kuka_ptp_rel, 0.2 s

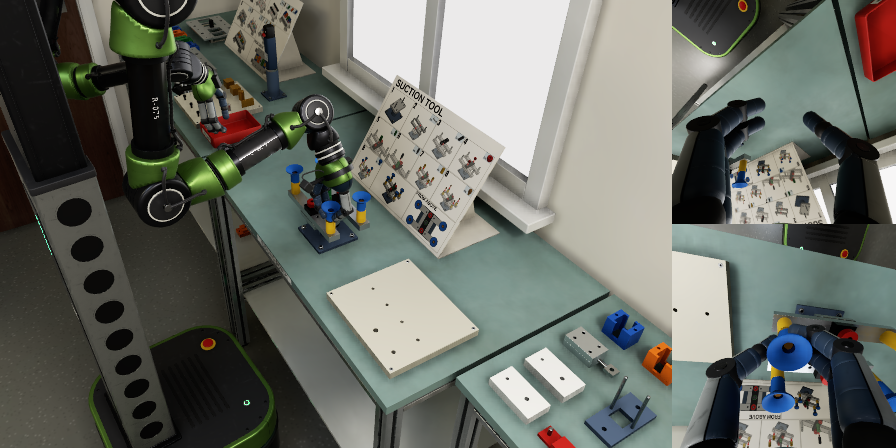R joints 1 -15 121 -35 -96 -108, 367 -276 144, 0 8 -100, -17 98 8, 7, tips 0 -11 144, 12 13 145, -12 13 145. L joints -36 -34 137 -46 -83 -97, 317 165 188, 26 -6 -96, 68 72 14, 42, tips 0 30 145, 12 -29 146, -12 -29 146. Torso joints 763. Base. Camera -213 -1152 970, 43 64 -63, 83 -56 -1

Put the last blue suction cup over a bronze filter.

R: PTP_REL {A1 0.13, A2 -0.02, A3 -0.83, A4 0.07, A5 0.77, A6 0.38}
R: GRIP(0.0)
L: PTP_REL {A1 -0.07, A2 0.02, A3 0.01, A4 -0.03, A5 -0.07, A6 0.02}
L: GRIP(42.0)
